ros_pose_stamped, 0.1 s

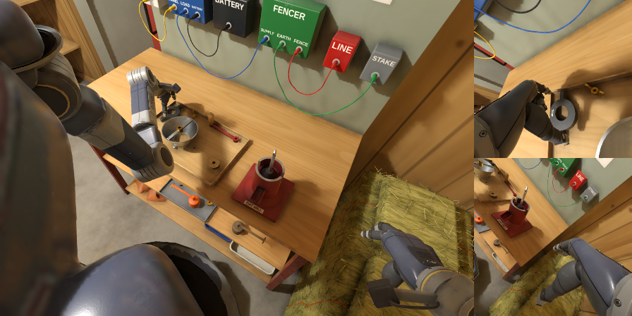R 411 -330 263, 0 0 -100, 77 64 0, 96, tips 15 -12 123, 21 106 124, 4 106 125, -13 107 122, -28 104 102. L 397 516 52, 0 0 -100, -75 -67 0, 67, tips 15 8 124, 15 -104 124, 6 -43 74, -10 -40 66, -21 -39 60. Base. Camera 128 -234 732, 39 44 -81, 79 -62 5
right_pose: {position: {x: 0.4105, y: -0.3303, z: 0.2634}, orientation: {x: -0.424, y: -0.906, z: -0.001, w: 0.001}}
right_gripper: {position: 0.0960}
right_thumb: {thumb_x: 0.0150, thumb_y: -0.0120, thumb_z: 0.1231}
right_index: {index_x: 0.0211, index_y: 0.1057, index_z: 0.1242}
right_middle: {middle_x: 0.0040, middle_y: 0.1062, middle_z: 0.1253}
right_ring: {ring_x: -0.0125, ring_y: 0.1067, ring_z: 0.1216}
right_little: {little_x: -0.0282, little_y: 0.1044, little_z: 0.1022}
left_pose: {position: {x: 0.3973, y: 0.5162, z: 0.0520}, orientation: {x: 0.913, y: -0.408, z: -0.001, w: 0.001}}
left_gripper: {position: 0.0668}
left_thumb: {thumb_x: 0.0154, thumb_y: 0.0082, thumb_z: 0.1237}
left_index: {index_x: 0.0151, index_y: -0.1038, index_z: 0.1243}
left_middle: {middle_x: 0.0061, middle_y: -0.0434, middle_z: 0.0743}
left_ring: {ring_x: -0.0096, ring_y: -0.0402, ring_z: 0.0660}
left_little: {little_x: -0.0212, little_y: -0.0391, little_z: 0.0597}
base: {forward: 0.0000, left: 0.0000, turn_left: 0.000}

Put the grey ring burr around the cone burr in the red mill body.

right_pose: {position: {x: 0.4104, y: -0.3301, z: 0.2635}, orientation: {x: -0.424, y: -0.906, z: -0.001, w: 0.001}}
left_pose: {position: {x: 0.3973, y: 0.5152, z: 0.0349}, orientation: {x: 0.913, y: -0.408, z: -0.001, w: 0.001}}
left_gripper: {position: 0.0579}
left_thumb: {thumb_x: 0.0153, thumb_y: 0.0034, thumb_z: 0.1247}
left_index: {index_x: 0.0151, index_y: -0.0994, index_z: 0.1253}
left_middle: {middle_x: 0.0061, middle_y: -0.0434, middle_z: 0.0738}
left_ring: {ring_x: -0.0096, ring_y: -0.0400, ring_z: 0.0653}
left_little: {little_x: -0.0211, little_y: -0.0391, little_z: 0.0598}
base: {forward: -0.0001, left: 0.0000, turn_left: 0.000}
